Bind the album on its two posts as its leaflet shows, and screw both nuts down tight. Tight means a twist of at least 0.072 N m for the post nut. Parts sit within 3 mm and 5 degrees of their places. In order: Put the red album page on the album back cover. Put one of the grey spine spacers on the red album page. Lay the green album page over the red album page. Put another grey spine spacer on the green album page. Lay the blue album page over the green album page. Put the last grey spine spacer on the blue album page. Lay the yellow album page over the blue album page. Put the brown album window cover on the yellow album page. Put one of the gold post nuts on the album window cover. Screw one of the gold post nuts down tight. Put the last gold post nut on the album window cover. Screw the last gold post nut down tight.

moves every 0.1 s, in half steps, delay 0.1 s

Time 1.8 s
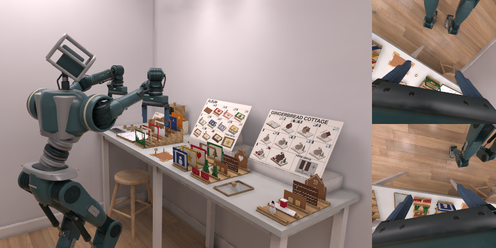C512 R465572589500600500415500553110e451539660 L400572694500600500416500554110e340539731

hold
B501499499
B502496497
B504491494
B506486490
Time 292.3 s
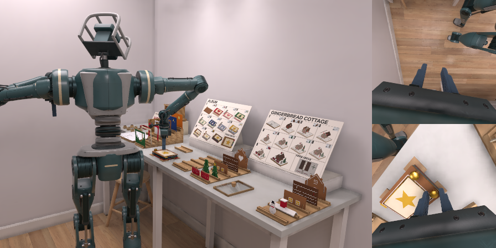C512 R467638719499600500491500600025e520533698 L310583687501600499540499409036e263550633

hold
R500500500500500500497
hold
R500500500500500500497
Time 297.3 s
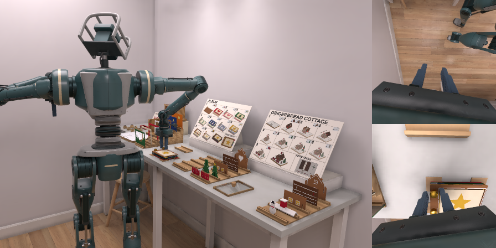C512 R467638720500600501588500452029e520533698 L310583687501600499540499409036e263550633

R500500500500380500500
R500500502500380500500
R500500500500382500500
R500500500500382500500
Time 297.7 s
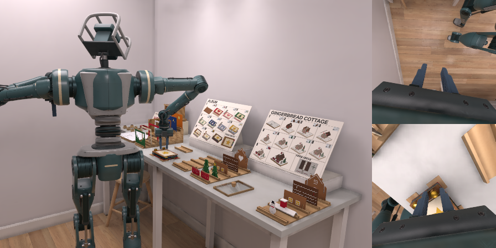C512 R467638720500600501592500539029e520533699 L310583687501600499540499409036e263550633

R500500498500382500500
R500500500500382500500
R500500500500382500500
R500500500500398500500
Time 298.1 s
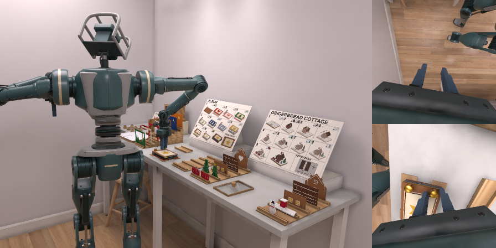C512 R467638719499600500527500596029e519532699 L310583687501600499540499409036e263550633

R500500500500444500500
hold
hold
hold
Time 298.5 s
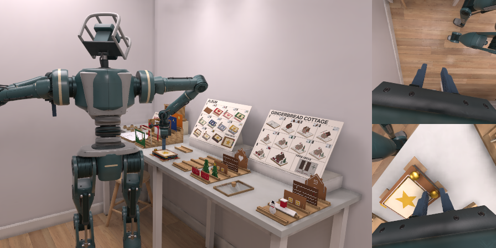C512 R467638719499600500491500600029e519532699 L310583687501600499540499409036e263550633

hold
R500500500500500500497
hold
R500500500500500500497
hold
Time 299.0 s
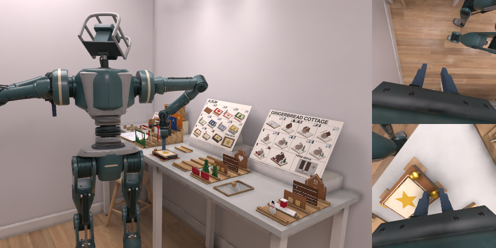C512 R467638719499600500491500600023e519532699 L310583687501600499540499409036e263550633

R500500500500500500497
hold
R500500500500500500497
hold
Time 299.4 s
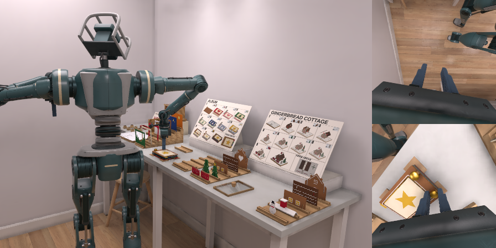C512 R467638719499600500491500600020e519532699 L310583687501600499540499409036e263550633

R500500500500500500497
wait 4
R500500500500500500497
hold
hold
R500500500500512500500
R500500500500544500500
R500500500500568500500
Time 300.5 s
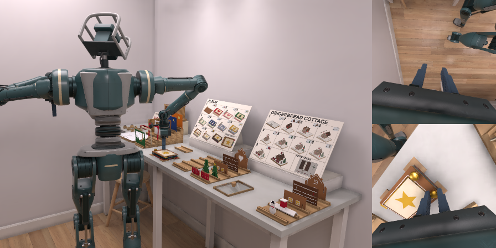C512 R467638719499600500499500600018e519532699 L310583687501600499540499409036e263550633

R500500500500578500500
R500500500500580500500
R500500500500578500500
R500500500500578500500
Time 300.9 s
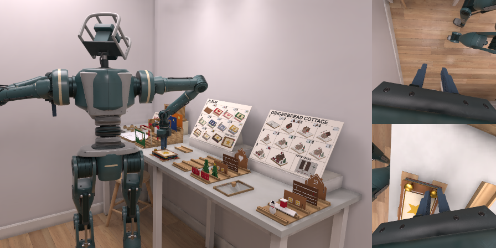C512 R467638720499600500554500584018e519533699 L310583687501600499540499409036e263550633

R500500502500580500500
R500500502500580500500
R500500500500578500500
R500500500500578500500
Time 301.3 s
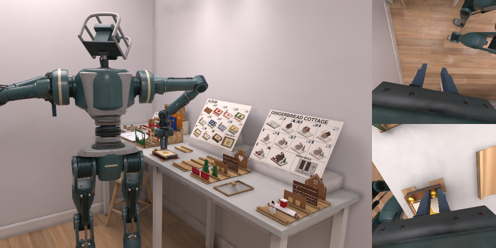C512 R467638720500600501592500539018e519533699 L311583687501600499540499409036e263550633

R500500500500580500500
R500500500500580500500
R500500500500578500500
R500500500500578500500
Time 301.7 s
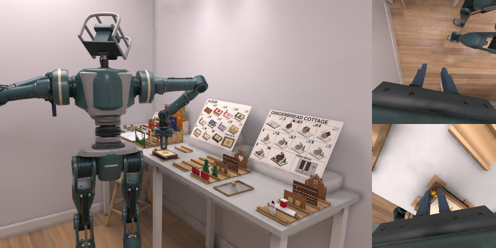C512 R467638720500600501598500480018e519533699 L310583687501600499540499409036e263550633

R500500500500578500500
R500500500500580500500
R500500500500580500500
R500500500500580500500
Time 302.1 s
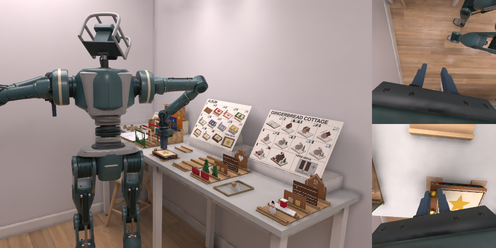C512 R468638720501600501575500434018e519533699 L310583687501600499540499409036e263550633

R500500500500578500500
R502500500500578500500
R502500500500566500500
R500500500500536500500
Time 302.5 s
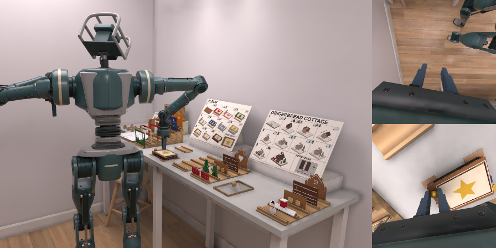C512 R468638720501600500518500402018e519533699 L310583687501600499540499409036e263550633

R500500500500510500500
hold
hold
R500500500500500500511
hold
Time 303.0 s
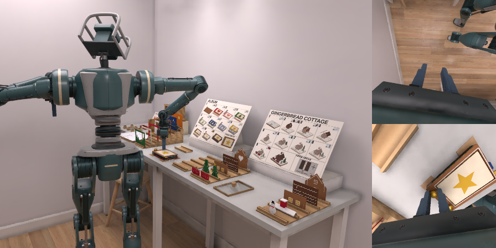C512 R468638720501600500509500400018e519533699 L310583687501600499540499409036e263550633

hold
hold
hold
hold
R500500500500482500500
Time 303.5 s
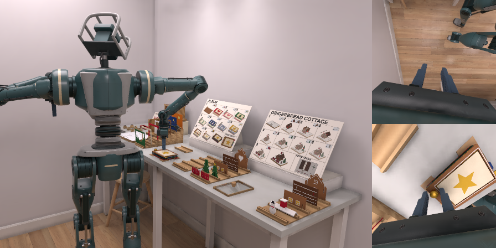C512 R468638720501600500508500400029e519533699 L310583687501600499540499409036e263550633

R500500500500436500500
R500500500500396500500
R500500500500382500500
R498500500500382500500
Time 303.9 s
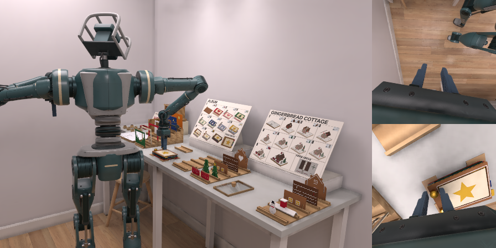C512 R468638720501600500550500413029e519533699 L310583687501600499540499409036e263550633

R500500498500382500500
R500500498500382500500
R500500500500382500500
R500500500500380500500
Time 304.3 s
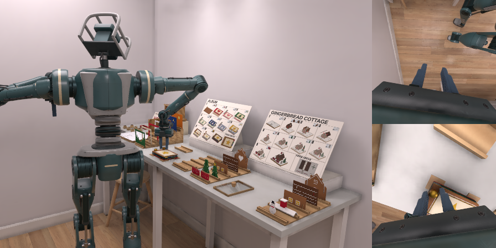C512 R467638720500600501600500495029e519533699 L310583687501600499540499409036e263550633

R500500502500380500500
R500500500500382500500
R500500500500382500500
R500500500500382500500
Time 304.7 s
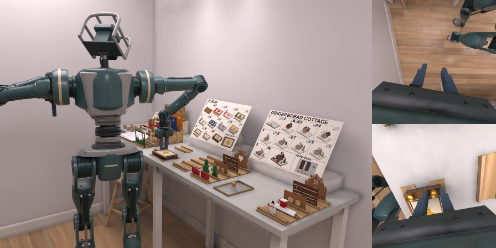C512 R467638720500600501566500575029e519532700 L310583687501600499540499409036e263550633

R500500500500382500500
R500500500500400500500
R500500500500444500500
hold
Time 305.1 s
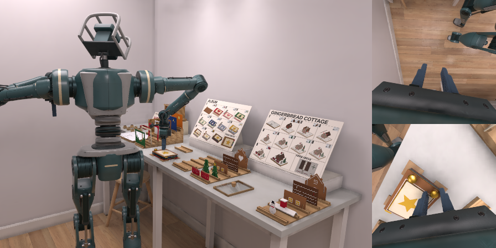C512 R467638719499600500494500600029e519532700 L310583687501600499540499409036e263550633

hold
hold
hold
R500500500500500500497
hold
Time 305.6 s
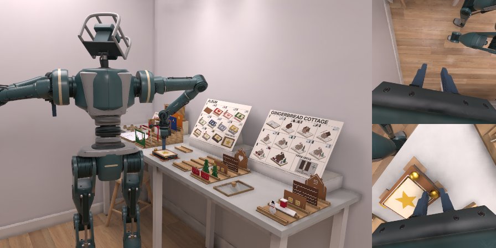C512 R467638719499600500491500600028e519532700 L310583687501600499540499409036e263550633

R500500500500500500497
hold
R500500500500500500497
hold
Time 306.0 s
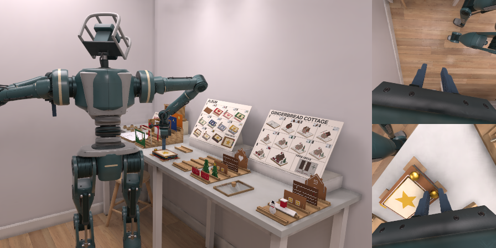C512 R467638719499600500491500600020e519532700 L310583687501600499540499409036e263550633

R500500500500500500497
hold
R500500500500500500497
hold
hold
R500500500500500500497
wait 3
R500500500500512500500
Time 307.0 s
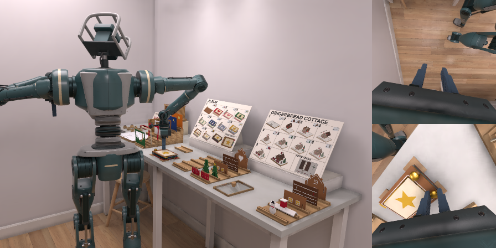C512 R467638719499600500491500600018e519532700 L310583687501600499540499409036e263550633

R500500500500544500500
R500500500500570500500
R500500500500578500500
R500500500500578500500
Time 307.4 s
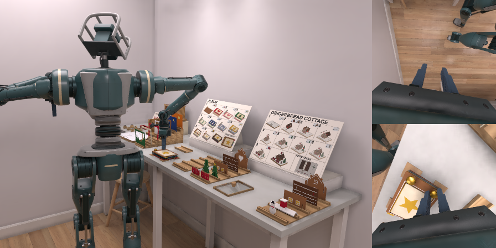C512 R467638720500600500528500596018e519532700 L310583687501600499540499409036e263550633

R500500500500578500500
R500500500500580500500
R500500500500580500500
R500500500500578500500
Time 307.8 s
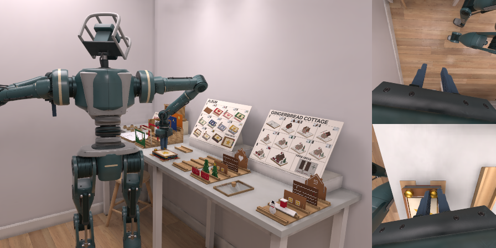C512 R467638720500600501577500564018e519532700 L310583687501600499540499409036e263550633

R500500500500578500500
R500500500500580500500
R500500500500578500500
R500500500500578500500
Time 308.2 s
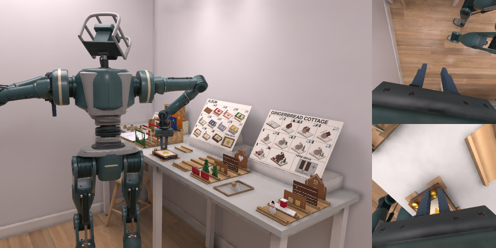C512 R467638720500600501600500510018e519533700 L311583687501600499540499409036e263550633

R500500500500580500500
R500500500500580500500
R500500500500580500500
R500500500500578500500
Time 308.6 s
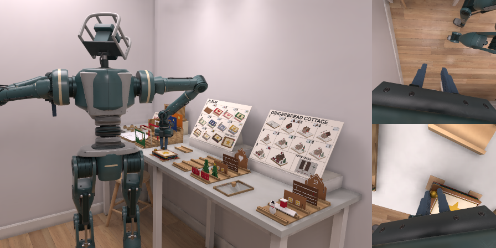C512 R468638720500600500587500452018e519533700 L310583687501600499540499409036e263550633

R500500500500578500500
R500500500500580500500
R500500500500580500500
R500500500500578500500
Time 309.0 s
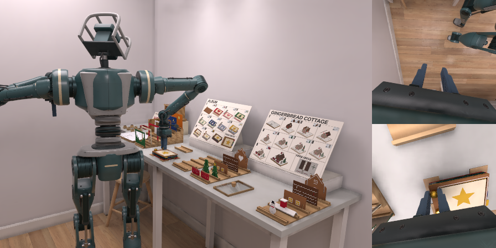C512 R468638720501600500545500411018e519533699 L310583687501600499540499409036e263550633

R500500500500566500500
R500500500500536500500
hold
hold
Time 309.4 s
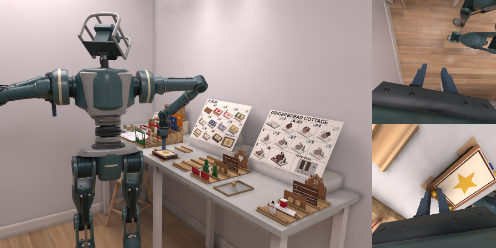C512 R468638720501600500508500400018e519533699 L310583687501600499540499409036e263550633

R500500500500500500511
hold
hold
hold
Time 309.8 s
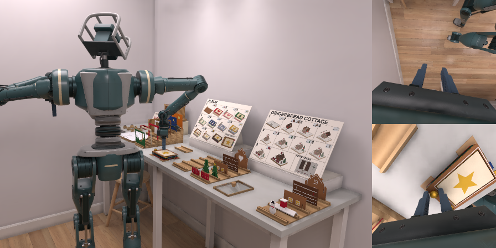C512 R468638720501600500508500400029e519533699 L310583687501600499540499409036e263550633

hold
R500500500500482500500
R500500500500436500500
R500500500500396500500
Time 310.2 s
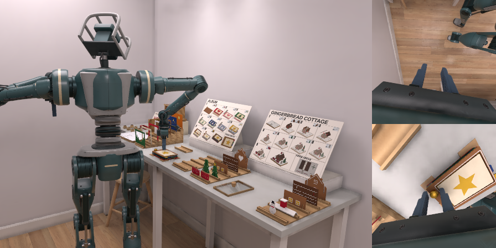C512 R468638720501600500529500404029e519533699 L310583687501600499540499409036e263550633

R500500500500382500500
R500500500500382500500
R500500500500382500500
R500500500500382500500
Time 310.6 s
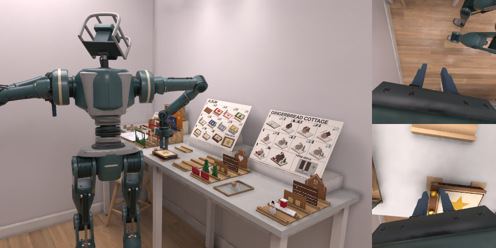C512 R467638720500600500593500462029e519533700 L310583687501600499540499409036e263550633

R500500500500380500500
R500500500500380500500
R500500498500380500500
R500500500500382500500
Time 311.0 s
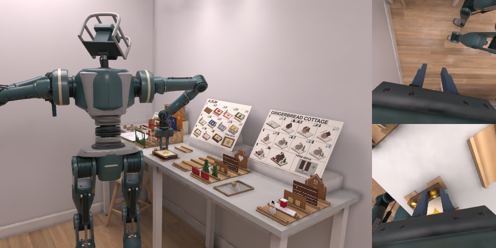C512 R467638720500600501587500549029e519532700 L310583687501600499540499409036e263550633

R500500500500382500500
R500500502500382500500
R500500502500382500500
R498500500500400500500
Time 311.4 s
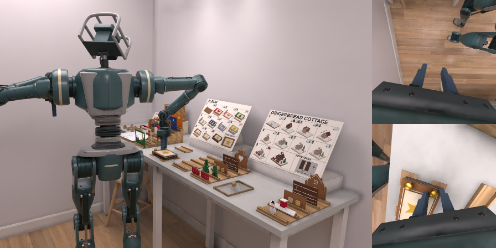C512 R467638720500600501516500599029e519532700 L310583687501600499540499409036e263550633

R500500500500446500500
R500500498500482500500
hold
R500500500
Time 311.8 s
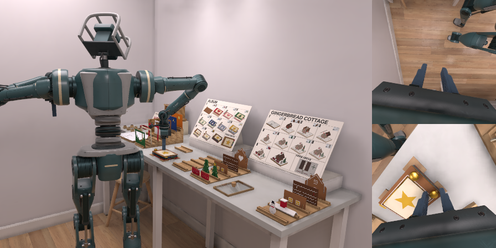C512 R467638719500600501491499600029e519532701 L310583687501600499540499409036e263550633

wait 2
R500500500500502500497
hold
R500500500500500500497
R500500500500500500497
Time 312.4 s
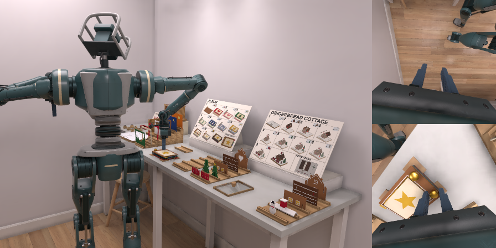C512 R467638719500600501492499600025e519532701 L310583687501600499540499409036e263550633

hold
R500500500500500500497
hold
R500500500500500500497
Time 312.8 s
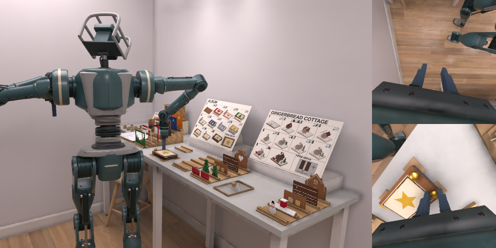C512 R467638719500600501492499600018e519532701 L310583687501600499540499409036e263550633

hold
R500500500500500500497
hold
hold
R500500500500500500497
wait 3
R500500500500512500500
R500500500500542500500
R500500500500568502500
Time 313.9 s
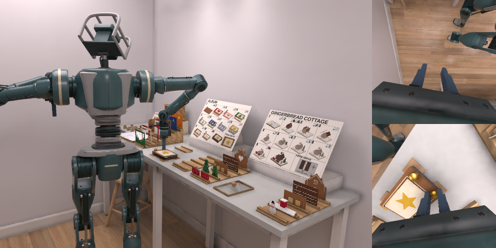C512 R467638719500600501506499600018e519532700 L310583687501600499540499409036e263550633

R500500500500578502500
R500500500500578500500
R500500500500578500500
R500500500500580500500
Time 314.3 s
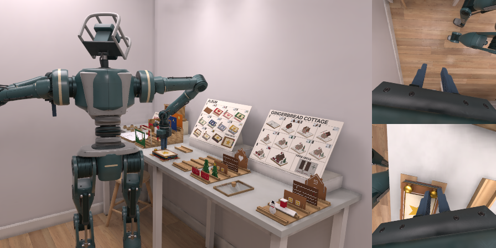C512 R467638720499600501561500579018e519532700 L310583687501600499540499409036e263550633

R500500500498580500500
R500500500498580500500
R500500500500578500500
R500500500500578500500
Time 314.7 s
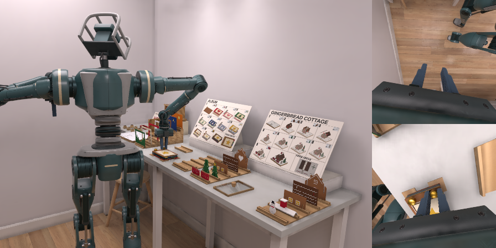C512 R467638720500600500595500531018e519532700 L310583687501600499540499409036e263550633

R500500500500578500500
R500500500500580500500
R500500500500580500500
R500500500500580500500
